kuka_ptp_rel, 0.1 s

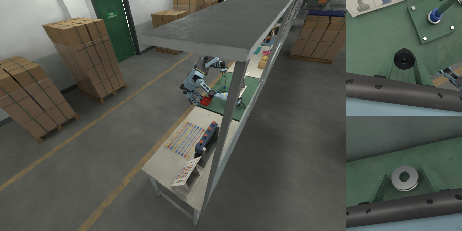R joints 93 37 -55 53 29 -41 -139, 804 -453 840, 80 -22 -55, -27 -96 0, 72. L joints 94 48 -46 129 79 -92 21, 461 156 964, 30 -38 -88, -77 -64 1, 38. Torso joints 356. Base. Camera 442 -2267 2272, -28 67 -69, 94 32 -7

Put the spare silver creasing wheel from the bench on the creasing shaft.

R: PTP_REL {A1 0.06, A2 -0.24, A3 -0.04, A4 -0.49, A5 0.02, A6 0.27, A7 -0.12}
R: GRIP(68.4)
L: GRIP(32.5)
